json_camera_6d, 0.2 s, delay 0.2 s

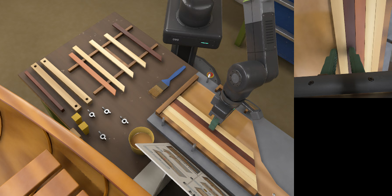R 227 85 892, -17 65 74, -67 47 -57, 24. Base. Camera 846, 2 -53 -85
{"arm": {"position": [0.227, 0.085, 0.892], "rotation": [0.719, 0.598, -0.354, -0.673, 0.472, -0.569], "gripper": 0.024}, "base": [0.000, 0.000, 0.000]}

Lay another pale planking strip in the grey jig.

{"arm": {"position": [0.223, 0.066, 0.878], "rotation": [0.719, 0.598, -0.353, -0.672, 0.471, -0.571], "gripper": 0.024}, "base": [0.000, 0.000, 0.000]}
